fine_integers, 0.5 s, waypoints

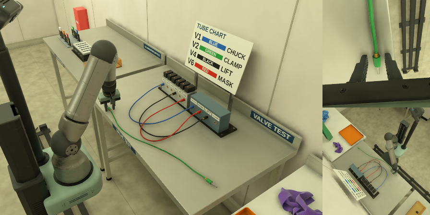R 368 346 16, 3 26 -97, -99 14 0, 32. Base. Camera -93 -887 907, 45 69 -57, 83 -55 0
36760,34610,1569,-19209,22179,2586,3152,0,0,0

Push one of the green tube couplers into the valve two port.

36756,34603,1573,-19205,22168,2578,0,-1,2,0
